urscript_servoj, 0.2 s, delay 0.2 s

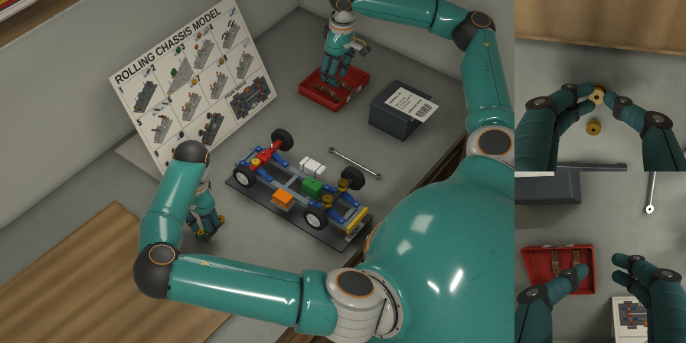R joints 111 79 -70 87 101 -99 -60, 546 -329 142, 0 0 -100, -8 100 0, 27, tips 0 -23 145, 12 21 147, -12 22 147. L joints 110 65 -81 100 -83 83 63, 523 182 30, 0 0 -100, 100 8 0, 9, tips 0 12 145, 12 -15 146, -12 -13 146. Torso joints 403. Base. Camera -257 808 1315, 46 -49 -74, -73 -68 -1
servoj([1.9301, 1.3782, -1.2277, 1.5185, 1.7708, -1.7244, -1.0454]) # right
rq_move(200) # right
set_thumb([0.000, -0.023, 0.145]) # right
set_index([0.012, 0.021, 0.147]) # right
set_middle([-0.012, 0.022, 0.147]) # right
servoj([1.9159, 1.1311, -1.4224, 1.7398, -1.4518, 1.4488, 1.1003]) # left
rq_move(236) # left
set_thumb([0.000, 0.012, 0.145]) # left
set_index([0.012, -0.015, 0.146]) # left
set_middle([-0.012, -0.013, 0.146]) # left
set_torso([0.403])
set_base([0.000, 0.000, 0.0000])

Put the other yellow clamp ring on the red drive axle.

set_thumb([0.000, -0.022, 0.145]) # right
set_index([0.012, 0.022, 0.147]) # right
set_middle([-0.012, 0.022, 0.146]) # right
servoj([1.9814, 1.1490, -1.3811, 1.7275, -1.3910, 1.5323, 1.0901]) # left
rq_move(255) # left
set_thumb([0.000, 0.003, 0.140]) # left
set_index([0.012, -0.007, 0.143]) # left
set_middle([-0.012, -0.008, 0.143]) # left
set_base([0.000, 0.000, 0.0003])
